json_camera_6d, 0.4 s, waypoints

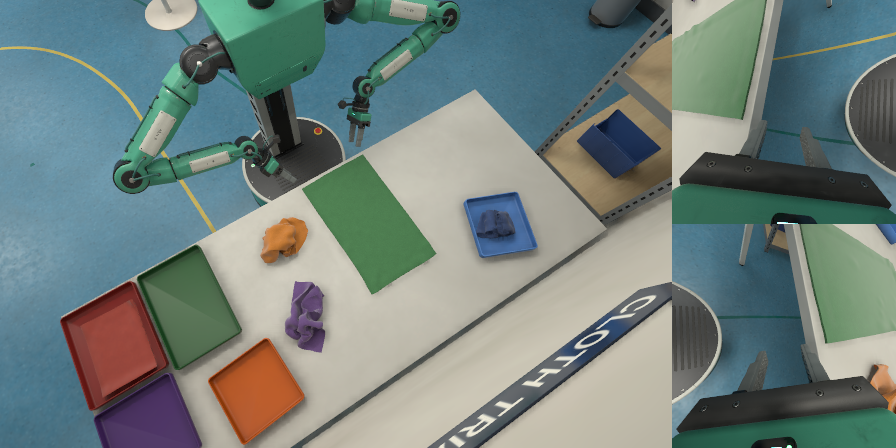R -177 -183 1399, 67 41 62, 43 47 -77, 49. L 76 -332 1451, -14 87 47, -43 -48 77, 49. Base. Camera 2015, -1 -35 -94
{"right": {"position": [-0.177, -0.183, 1.399], "rotation": [0.608, -0.783, -0.134, 0.431, 0.467, -0.772], "gripper": 0.049}, "left": {"position": [0.076, -0.332, 1.451], "rotation": [-0.893, 0.095, -0.440, -0.429, -0.475, 0.768], "gripper": 0.049}, "base": [0.000, 0.000, 0.000]}

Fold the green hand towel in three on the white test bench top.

{"right": {"position": [-0.177, -0.181, 1.404], "rotation": [0.560, -0.828, -0.028, 0.339, 0.260, -0.904], "gripper": 0.047}, "left": {"position": [0.076, -0.330, 1.456], "rotation": [-0.939, 0.045, -0.340, -0.339, -0.264, 0.903], "gripper": 0.049}, "base": [0.000, 0.000, 0.000]}
